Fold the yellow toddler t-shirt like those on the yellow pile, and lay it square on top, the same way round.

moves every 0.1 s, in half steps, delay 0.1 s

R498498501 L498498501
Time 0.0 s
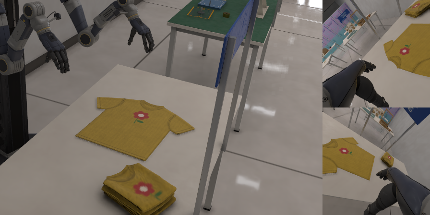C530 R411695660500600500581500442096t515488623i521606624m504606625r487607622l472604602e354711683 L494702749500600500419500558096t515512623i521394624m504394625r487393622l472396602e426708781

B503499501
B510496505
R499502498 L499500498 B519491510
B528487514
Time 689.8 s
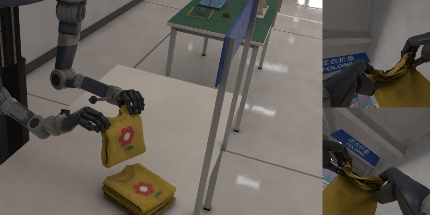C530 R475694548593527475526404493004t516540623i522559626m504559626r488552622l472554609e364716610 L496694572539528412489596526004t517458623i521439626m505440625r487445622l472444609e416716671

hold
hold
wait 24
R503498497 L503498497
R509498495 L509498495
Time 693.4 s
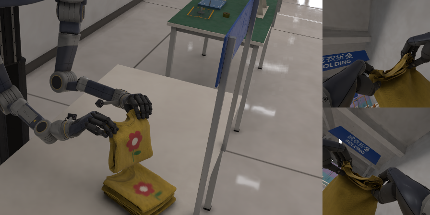C530 R484695541593527475526404492004t516540623i522559626m504559626r488552622l472554609e378712609 L504695566539529413488596526004t517458623i521439626m505440625r487445622l472444609e419713657

R525504482499500501500 L525504480
R525504482e541484492 L526504481501500499500
R525504480 L526504481
R526504481 L526504481501500501500e521482464
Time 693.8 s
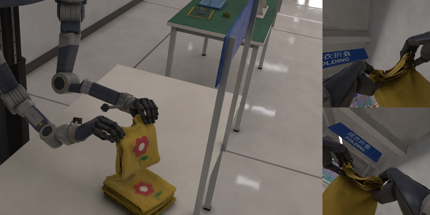C530 R490696537593528475527404493004t516540623i522559626m504559626r488552622l472554609e387709607 L510696561539529413489596527004t517458623i521439626m505440625r487445622l472444609e424710649

R526504481501500501500 L526506481
R526506481 L526506481503500500500
R525508480500500503500 L525508482
R525510482500500503500 L523510484501500501500
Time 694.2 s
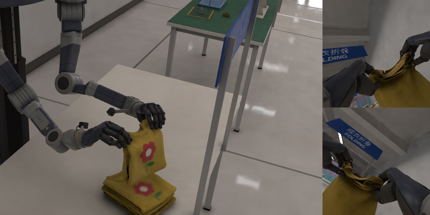C530 R496698532593529475528404492004t516540623i522559626m504559626r488552622l472554609e394706602 L516698556539531413488595528004t517458623i521439626m505440625r487445622l472444609e429707643

R523512484500502503500 L523512484501500501500
R522512485 L522512482503498500500
R520512484500500503500 L520512484503498500500
R519512485 L519512488501500501500
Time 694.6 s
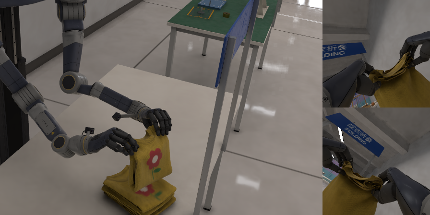C530 R502701528592530475529405492004t516540623i522559626m504559626r488552622l472554609e399702598 L521701552539532414488595530004t517458623i521439626m505440625r487445622l472444609e434703639

R517512486501500501500 L517510489501500501500
R516512488501500501500 L517510489503500500500
R512508489 L515510489503500500500
R510508490500500503500 L512510492501500501500
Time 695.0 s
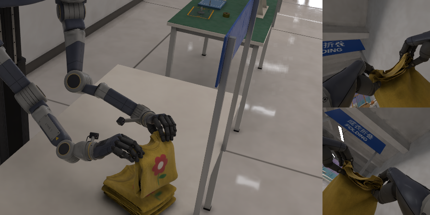C530 R506704524592532475531405491004t516540623i522559626m504559626r488552622l472554609e402699593 L526704549539534414487594531004t517458623i521439626m505440625r487445622l472444609e439700637

R510506493 L510508493
R506506495 L506504495
R503502497 L503500497
hold
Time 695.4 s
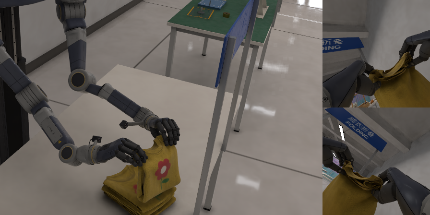C530 R508706522591533475532406492004t516540623i522559626m504559626r488552622l472554609e404697590 L528706547539534414487594531004t517458623i521439626m505440625r487445622l472444609e442698636

L497498503
hold
hold
hold
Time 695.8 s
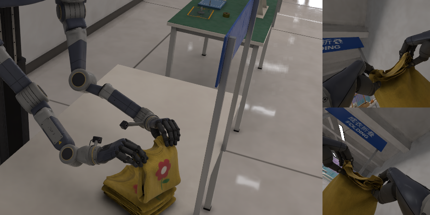C530 R508706522591533475532406491004t516540623i522559626m504559626r488552622l472554609e404697590 L528706547538534414486594531004t517458623i521439626m505440625r487445622l472444609e442698636

R496498501
hold
hold
R497498503
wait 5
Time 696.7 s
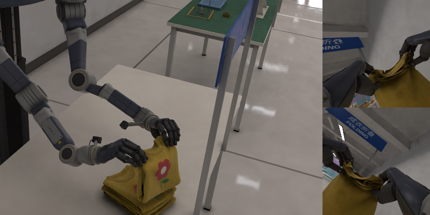C530 R508706523591533475532406491004t516540623i522559626m504559626r488552622l472554609e404697591 L528706547538534414486594531004t517458623i521439626m505440625r487445622l472444609e442698636

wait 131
R499502501 L499502501501500501500
R499504501501500501500 L499504501
R497506500e507492496 L497506503
R497508500 L497508503501500499500m500508497
R499510501499500501500 L500510503503500500500
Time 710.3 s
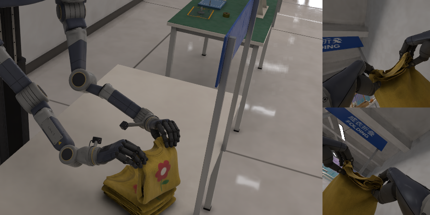C530 R508708522591534476532406491004t516540623i522559626m504559626r488552622l472554609e404697590 L528707547538535414486594532004t517458623i521439626m505440625r487445622l472444609e442698636

R499512501500500503500 L499508501
R499512501 L497510503501500501500i499519493r500501500l500501500
R499510501501500501500 L496512504e503496494
R499510501500500503500 L496512504503500500500i500519493
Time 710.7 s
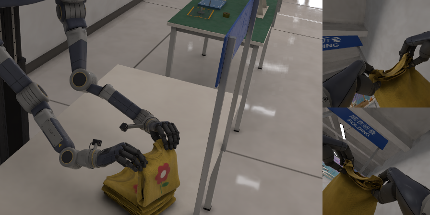C530 R508711522590535476534406491004t516540623i522559626m504559626r488552622l472554609e404697589 L528710547538536415485593533004t517458623i520439626m504440625r487446622l472444609e443698636

R497512503500500503500 L496510501
R494512503500500503500 L496510504504500502500m500508497
R493512504501500504500 L493512507
R490512507501500504500 L488512508504500502500i498519493r501501500
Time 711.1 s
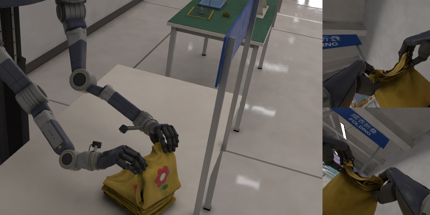C530 R508714522590537476536407490004t516540623i522559626m504559626r488552622l472554609e404697589 L528713547538539416485592536004t517459623i522440626m504441625r487446622l472445609e442699636

R485512511501500504500 L485510511506500503500m501509496
R483512514501500504500 L484510512506500503500t502474487
R481512518501500504500 L483512514504500502500r500501500
R481512515503500506500 L484512515504500502500
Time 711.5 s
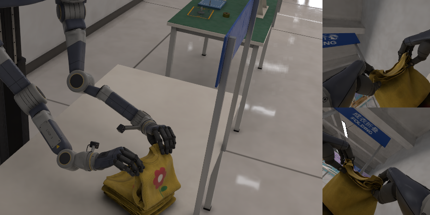C530 R505717525588541476539409489004t516540623i522559626m504559626r488552622l472554609e400701593 L525716550537543417483591539004t517459623i520440626m505441625r488446622l472445609e438702639

R483512514501500507500 L481514515506500503500
R483512514500502506500 L483514514506498503500
R483514514500500506500 L484514512506498503500
R483512514503500506500 L483514514506500503500t502474487
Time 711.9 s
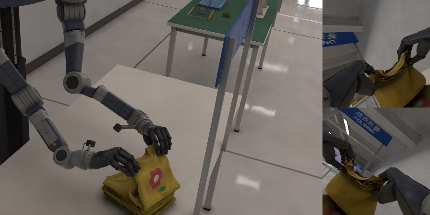C530 R502720528586545476543411488004t516540623i522559626m504559626r488552622l472554609e397704596 L521720552537546419481589542004t517459623i520440626m505441625r488447622l472445609e434705642

R483512514503500506500 L483514514506500503500
R484512512501500507500e490506512 L484514512506500503500
R484512512501500507500 L484512512506500503500
R484512512503500506500 L485514511506500503500
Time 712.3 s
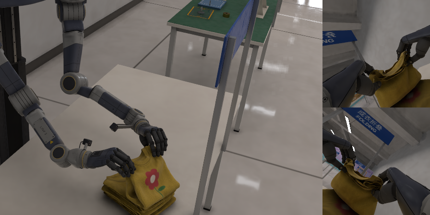C530 R498724530584549477548413487004t516540623i522559626m504559626r488552622l472554609e393706600 L518723555535551421479586546004t517459623i520440626m505441625r488447622l472445609e431708646

R485512511500500506500 L485514511504500502500
R487512509500500506500 L485514511504500502500
R488514511503500506500 L487512509506500503500
R488512511503500506500 L488512508506500503500e491502503
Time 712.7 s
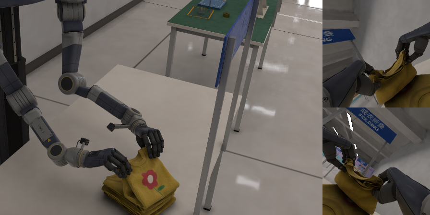C530 R495727533582553478551415486004t516540623i522559626m504559626r488552622l472554609e390708601 L515727557534554423478584549004t517459623i520440626m505441625r488447622l472445609e429709649

R487510509500500506500 L488512508506500503500
R488510508501500504500 L490510507504500502500
R491510508501500504500 L491510508504500502500
R491510508501500504500 L491510508504500502500
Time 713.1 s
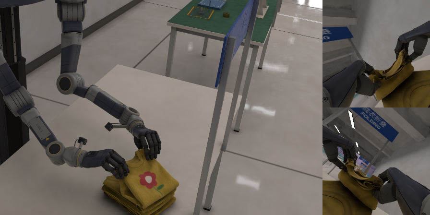C530 R493730535580557479555418485004t516540623i522559626m504559626r488552622l472554609e387709603 L513730559533558425476582553004t517459623i520440626m505441625r488447622l472445609e427710650

R490510507501500504500 L493510507504500502500
R491508505 L494506505504500502500
R493506504500500503500 L493504504
hold
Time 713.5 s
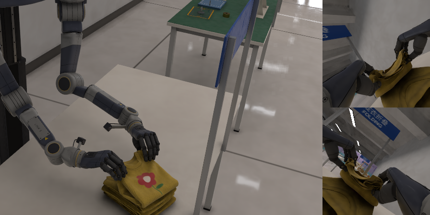C530 R492732536578559479557419484004t516539623i522559626m504559626r488552622l472554609e385710603 L512732560533560427475580555004t517459623i520440626m505441625r488447622l472445609e426711652

R497500503
L499500501
hold
hold
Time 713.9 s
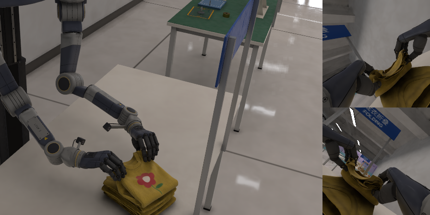C530 R491733536578559479557420484004t516539623i522559626m504559626r488552622l472554609e385710603 L512733560533560427475580555004t517459623i520440626m505441625r488447622l472445609e426711652

hold
L499498501
hold
R497500503 L497500503
R494502503 L494502505501500501500
R491504505500500503500 L490504507
R490504507 L490504507503500500500
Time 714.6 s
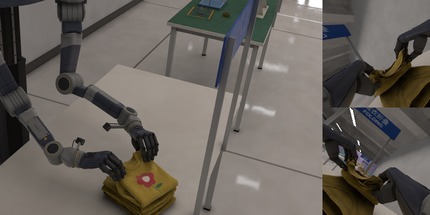C530 R491734537577560479558420484004t516539623i522559626m504559626r488552622l472554609e384711604 L511734561532561428475579556004t517459623i520440626m505441625r488447622l472445609e425712653

R488506508500500503500 L490506507503500500500
R487508507 L490508507504500502500
R488508508503500503500 L491510508
R491508508501500504500 L490508507501500501500
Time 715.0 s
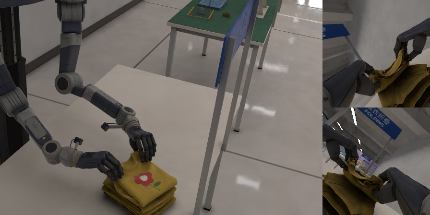C530 R488736538576562479559421483004t516539623i522559626m504559626r488552622l472554609e381712604 L509736562532563429474578558004t517459623i520440626m505441625r488447622l472445609e424712655

R491510508 L490508507503500503500
R490512507500500503500 L490510507504500502500
R491512505501500504500 L493510507
R493508504 L494510505503500500500
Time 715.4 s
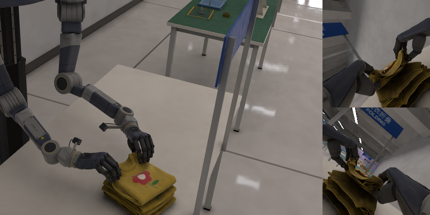C530 R487738539574564480562423483005t516539623i522558626m504559626r488552622l472554609e379713605 L507738564531565430474576559004t517459623i520440626m505441625r488447622l472445609e423713657

R493506504501500501500 L496508504
R496506504501500501500 L497506503501500501500
R497504503 L497502503i500519493
hold
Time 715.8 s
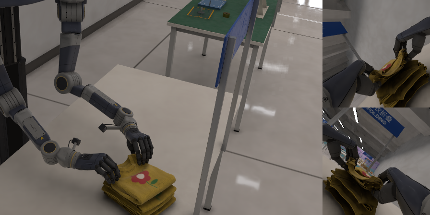C530 R486740540574565480562424483005t516539623i522558626m504559625r488552622l472554609e378713605 L507739564530566431473575560004t517459623i520440626m505441625r488447622l472445609e423713657

Ll500501500
Lt501473487
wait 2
R497498503500500503500 L496500501501500501500
R496498504 L494500503
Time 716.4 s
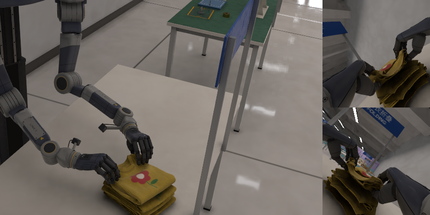C530 R486740540574565480562424483005t516539623i522558626m504559625r488552622l472554609e378713605 L507739564530566431473575560004t518460623i522441626m505441625r488447622l472446609e423713657

R496498504 L494498503503500500500t501472486
R494498503501500501500
L497500503
hold
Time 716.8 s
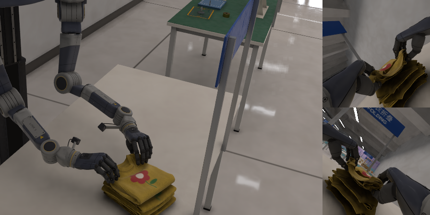C530 R485740540573566480563425482005t516539623i522558626m504559625r488552622l472554609e377713605 L506739564530567432473574561004t518460623i522441626m505441625r488447622l472446609e423714658

R499500501
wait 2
R499498501i498482493 L499498501t501473487
R499496501t502518492i498489495m500495497r499504500l500504500 L499496501t500482492i498512495m500504498r500497500l500496501
Rt500500498i499501498m500504499r499512500l500511500 Lt498501498i499500498m499496499r500489500l500489501
R499496501t499487501i500510500m500510500r500516500l500514500e507498504 L499496501t498514500i499491499m499490500r500484500l500485500
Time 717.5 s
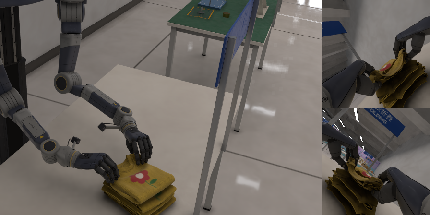C530 R486739540573566480564425482005t516539623i521559626m504559625r487554622l472556609e377713605 L506739564530567432473574561005t517460623i521441626m505441625r488445622l472444610e423714658

R499494501t499485501i500511500m500510500 L499494501t498516501i500490500m500490500r500488499l501491500
Rt499484502i500510501m500508501r500508500l501509500 Lt498516502i500490501m500492501r500493500l501493499
Ri500504500m500503500 Lt499508501i500496500m500497500l500496500
R497500500t500492501i501500500l500503500 L497500500t499506501r500499500
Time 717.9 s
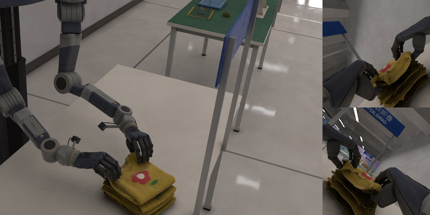C530 R486739540573566480563425482028t515527624i521570625m504570625r487569622l472570610e377713606 L506738565530567432473574561028t515473624i521430626m504430625r487431622l473431609e423714659

Rt500493500i500499500m500499500 Lt499505501i500501500
Rt500493500
Lt500505500
R499500501 Lt500504500
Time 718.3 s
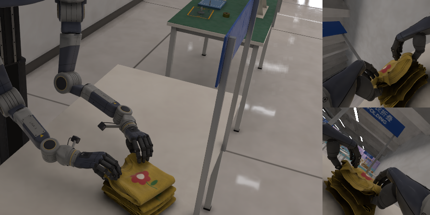C530 R486739540573566480564425482031t515523624i521570626m504569625r487570622l472572610e377713606 L506738564530567432473574561031t515476624i521430625m504430625r487430622l472429610e423714659

Rt499495501
Rt499492501i500503500m500503500r500503500l500503500 Lt500507501i500497500m500498501r500497500l500497500
R499498501t499483501i500511500m500511500r500511500l501510500 L499498501t500516500i500489500m500489500r500489500l500489500
R497496503t499481500 L497496503t500518500
R496496501t500481500l500508500 L497496503t500518500
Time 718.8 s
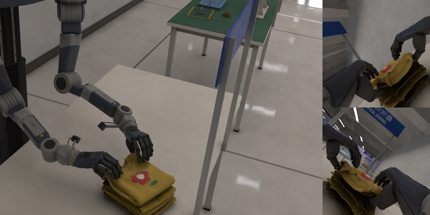C530 R486738540573566480563425482045t515518624i521578626m504578625r487578622l473580610e377713606 L506738564530567432473574561045t515482624i521422626m504422625r487422622l472420610e423714659

R494498503t500483499 L496496504t500516500
R491498503 L496496507
R490498504 L494496508t500512499
R487498507 L491498511
